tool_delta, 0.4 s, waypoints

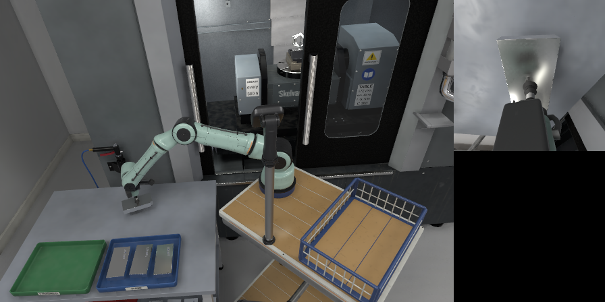R -547 1139 1138, -7 100 0, -55 -4 83, 0. Camera 1208, -4 60 80, 100 7 0

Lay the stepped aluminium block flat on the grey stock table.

R354456476500500500500
